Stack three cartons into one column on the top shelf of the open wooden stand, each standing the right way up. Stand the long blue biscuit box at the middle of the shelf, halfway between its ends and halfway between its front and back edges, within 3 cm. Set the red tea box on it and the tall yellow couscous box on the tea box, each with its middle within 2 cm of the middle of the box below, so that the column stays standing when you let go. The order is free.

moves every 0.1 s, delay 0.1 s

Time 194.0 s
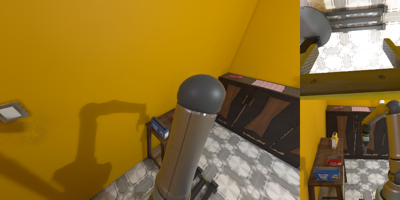C533 R578635365500600500580500560110e532530302

hold
R496503503
R491508509
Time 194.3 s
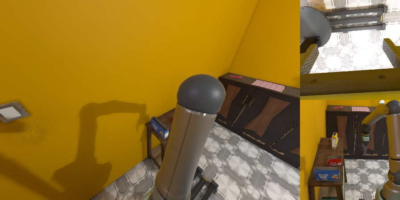C533 R578635365500600500580500560110e532530302

R483515517
R475521525
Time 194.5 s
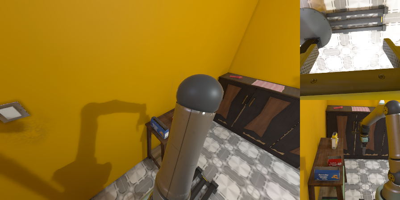C533 R576636366500600500580500560110e532531303

R469526530
R466528533
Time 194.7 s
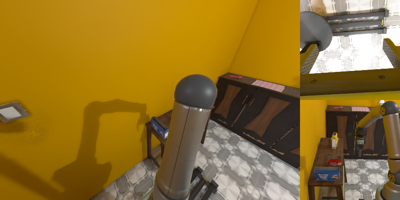C533 R569642374500600500580500560110e532532307

R465529534
R465529534
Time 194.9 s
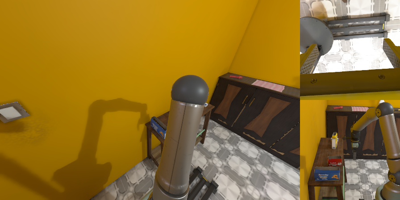C533 R562649381500600500580500560110e531535314

R466529534
R465529533
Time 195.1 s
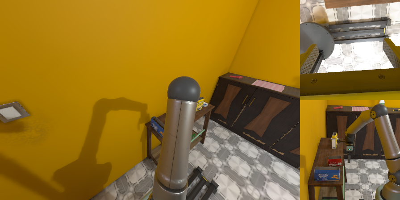C533 R554655389500600500580500560110e530539321

R466528532
R469526530
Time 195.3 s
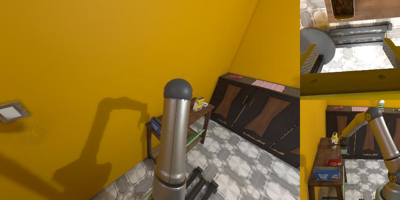C533 R546662396500600499580500560110e528543328

R476521524
R483514517
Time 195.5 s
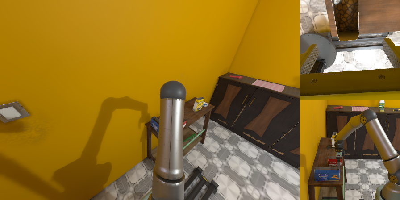C533 R539667402500600499580500560110e525548335

R490507509
R496503503
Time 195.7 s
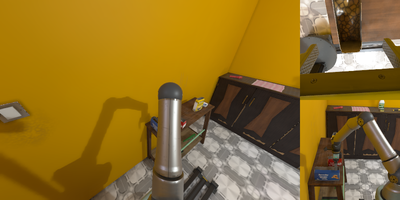C533 R536670405500600500580500560110e524551339

hold
hold
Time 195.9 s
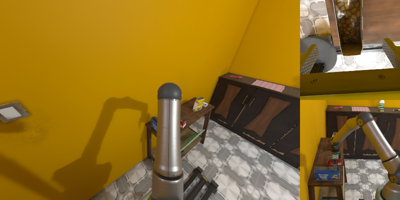C533 R536670406500600500580500560110e523552339

R500501501
R496506507
R491513513
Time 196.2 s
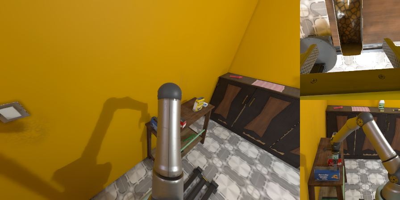C533 R536670406500600500580500560110e523552339

R486521519
R483526523
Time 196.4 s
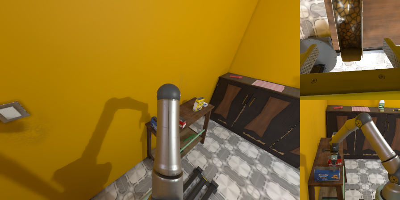C533 R534673409500600500580500560110e522554342

R484528523
R486526519
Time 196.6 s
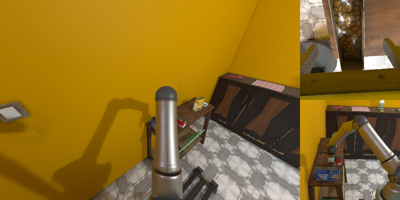C533 R530679414500600500580500560110e521560347

R491521513
R495516507501500500460
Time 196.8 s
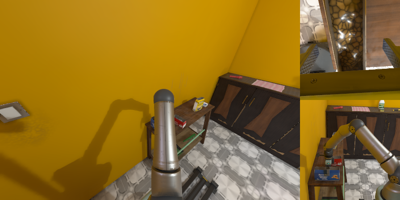C533 R527685418500600499580500560110e519566351

R499509503501500500460
R500504501500500500460
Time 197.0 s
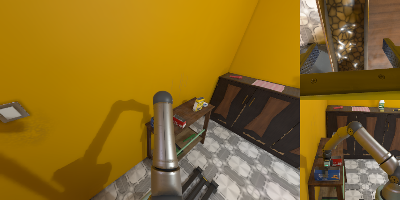C533 R526689420500600500580500560096e519569353

R500501500500500500479
hold
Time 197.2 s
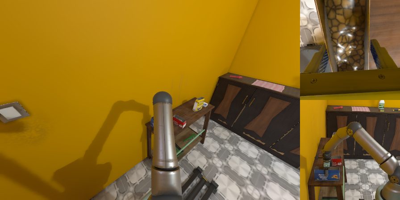C533 R526690420500600500580500560056e519570354

hold
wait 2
R501492500
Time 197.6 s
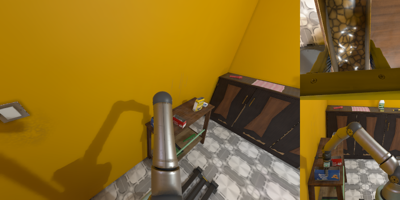C533 R526690420500600500580500560054e519569354

R502483501
R507473506
